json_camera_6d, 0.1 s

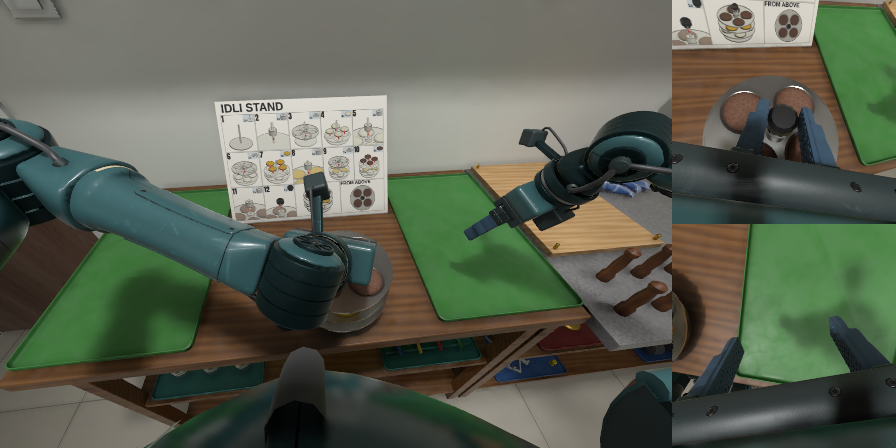R 286 0 472, -18 41 89, 90 -30 32, 90. L 10 31 420, 19 -8 98, 97 17 -18, 31. Base. Camera 479, 0 -72 -69
{"right": {"position": [0.286, 0.000, 0.472], "rotation": [-0.404, -0.860, 0.311, 0.896, -0.305, 0.322], "gripper": 0.090}, "left": {"position": [0.010, 0.031, 0.420], "rotation": [0.148, -0.983, -0.111, 0.970, 0.166, -0.176], "gripper": 0.031}, "base": [0.000, 0.000, 0.000]}

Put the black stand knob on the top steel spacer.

{"right": {"position": [0.286, 0.000, 0.472], "rotation": [-0.404, -0.860, 0.311, 0.896, -0.305, 0.322], "gripper": 0.090}, "left": {"position": [0.010, 0.033, 0.422], "rotation": [0.148, -0.983, -0.110, 0.971, 0.165, -0.175], "gripper": 0.046}, "base": [0.000, 0.000, 0.000]}
